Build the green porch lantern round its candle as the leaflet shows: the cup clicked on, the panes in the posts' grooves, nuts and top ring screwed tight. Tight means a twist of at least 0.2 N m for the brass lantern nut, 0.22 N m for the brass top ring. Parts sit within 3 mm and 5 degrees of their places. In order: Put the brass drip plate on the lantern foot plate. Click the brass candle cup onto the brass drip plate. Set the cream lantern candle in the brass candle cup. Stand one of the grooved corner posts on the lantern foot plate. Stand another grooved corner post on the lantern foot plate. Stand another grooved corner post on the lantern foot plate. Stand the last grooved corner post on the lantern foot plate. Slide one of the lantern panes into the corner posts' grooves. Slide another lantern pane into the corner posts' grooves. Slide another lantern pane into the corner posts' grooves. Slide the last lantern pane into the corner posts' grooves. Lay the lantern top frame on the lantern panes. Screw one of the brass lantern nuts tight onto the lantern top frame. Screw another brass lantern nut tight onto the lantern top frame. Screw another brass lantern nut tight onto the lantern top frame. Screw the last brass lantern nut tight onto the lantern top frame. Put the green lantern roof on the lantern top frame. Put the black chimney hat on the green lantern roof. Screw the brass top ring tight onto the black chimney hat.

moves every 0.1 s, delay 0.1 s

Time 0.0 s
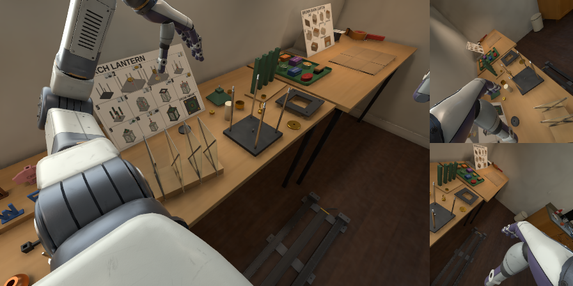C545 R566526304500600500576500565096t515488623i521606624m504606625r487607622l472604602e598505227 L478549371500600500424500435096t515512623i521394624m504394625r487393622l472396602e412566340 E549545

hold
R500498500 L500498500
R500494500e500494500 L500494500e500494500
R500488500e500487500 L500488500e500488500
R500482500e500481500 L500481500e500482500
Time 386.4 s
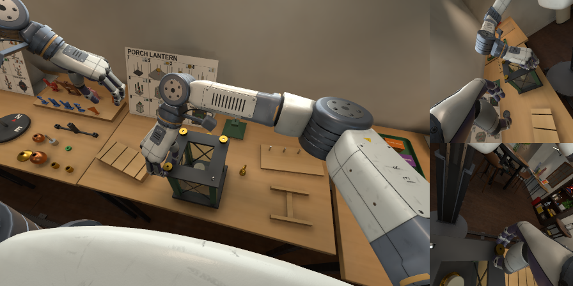C555 R466618312500600500448500414022t516528624i524566625m507565626r490540566l479539560e551569306 L426587346500600500400500499044t515483624i524423625m506424625r490460566l479461559e365550278 E514555

R500500500500532500500t500504498i499498499m499497498r500500499l500501499e531502500
R503500500500551500500t500509498i499497499m499496498r500500497l501500497
R503499500500554501500t502516496i499493498m499492498
R500499499500550501500t503515496i499491498m500492498r500500497l501500497e535484499
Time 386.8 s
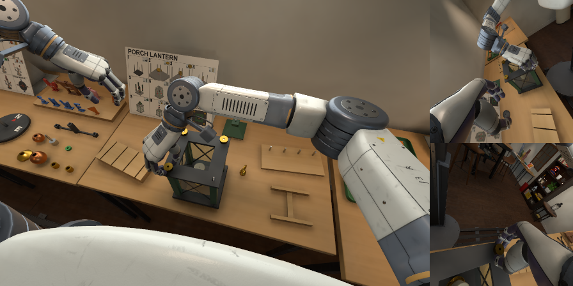C555 R466618312501600501415501448019t514530623i523565625m506564625r490540564l479539558e560569305 L426587346500600500400500499044t515483624i524423625m506424625r490460566l479461559e365550278 E514555

R499499498500545501500m500491497r500500497l501500497
R499500498500543501500t502512497e516495498
R500500498500543501500t502511497i499494498m500494498r500500497l500500498e509524493
R500499498500544501500t502509498i499496499m500496499l500500498e500536492
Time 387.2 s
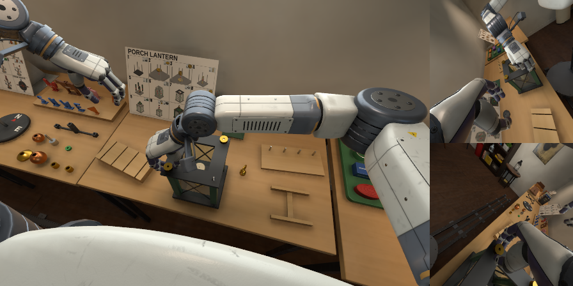C555 R466618312501600501400501509017t514530624i523563625m506562625r490540561l480539555e572564305 L426587346500600500400500499044t515483624i524423625m506424625r490460566l479461559e365550278 E514555

R500500499500547501500t503508498i500497499m500497499r500501497l500500498
R499500499500551500500t503506499l500501498
R498500499500554500500t502505499
R498500499501557500500i499497499m500498499
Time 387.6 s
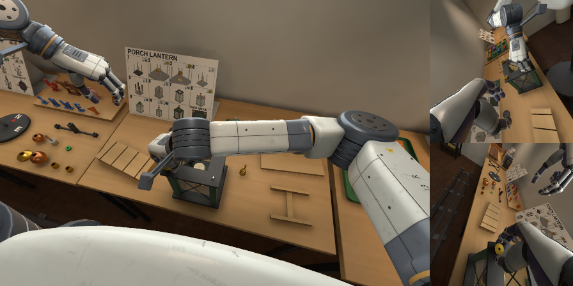C555 R466618312501600499436501577018t514530624i524564625m506562625r491541558l479540552e565577303 L426587346500600500400500499044t515483624i524423625m506424625r490460566l479461559e365550278 E514555

R498500499501557500500t501503500i500499500m500499500
R498500500501557500500t500501500i500501500m500501500l500499501e446515493
R498500500501529500500t501499499i500503500m500503500
R498500500501486500500t501497499i500505500m500505500
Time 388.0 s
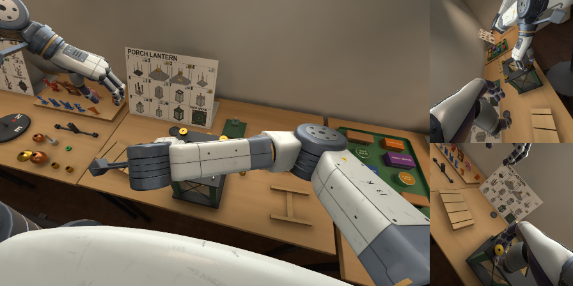C555 R466618312500600500497500600021t513528625i524564625m506563625r491541557l479539552e550583301 L426587346500600500400500499044t515483624i524423625m506424625r490460566l479461559e365551279 E514555

R501500501500455499500m500504500
R503500500500445500500t500498500e550481506
R502499500500443501500t500499500m500502500r500500501
R500499499499443501500m500502500r500499504l501500502
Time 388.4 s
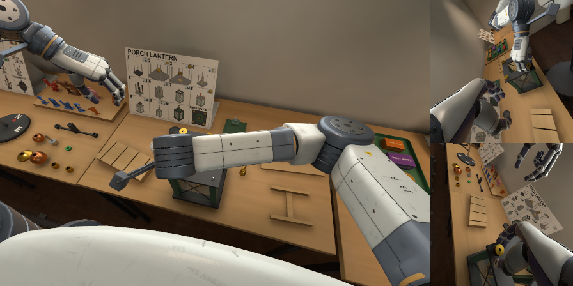C555 R466618311501600500434501575028t514525624i524569625m506568625r491541558l478539553e565577303 L426587346500600500400500499044t515483624i524423625m506424625r490460566l479461559e365550278 E514555

R498499500499446501500i500501500m500502500l500501504e527477502
R499499501500452501500l500500504
R500499501500455501500t501499501r500500502l500500503
R500499501499456501500r500500502l501499502
